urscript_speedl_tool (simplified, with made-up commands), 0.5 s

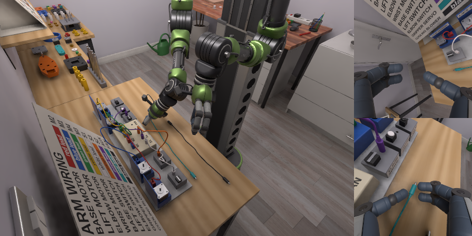R -121 670 711, -43 75 50, 47 -28 84, 17, tips 0 -18 129, 12 17 130, -12 16 131. L 62 435 384, -14 61 -78, -10 77 63, 37, tips 0 27 129, 12 -26 131, -12 -27 130. Base. Camera 1502, 1 70 72, 100 -2 0

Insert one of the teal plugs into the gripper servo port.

right: speedl(in_tool([-0.017, -0.004, 0.035, -0.16, -0.08, 0.21]), a=5)
right: rq_move(219)
right: set_thumb([0.000, 0.000, 0.000])
right: set_index([0.000, 0.000, 0.000])
right: set_middle([0.000, 0.000, 0.000])
left: speedl(in_tool([0.000, 0.000, 0.000, 0.00, 0.00, 0.00]), a=5)
left: rq_move(181)
left: set_thumb([0.000, 0.000, 0.000])
left: set_index([0.000, 0.000, 0.000])
left: set_middle([0.000, 0.000, 0.000])
set_base([0.000, 0.000, 0.000])
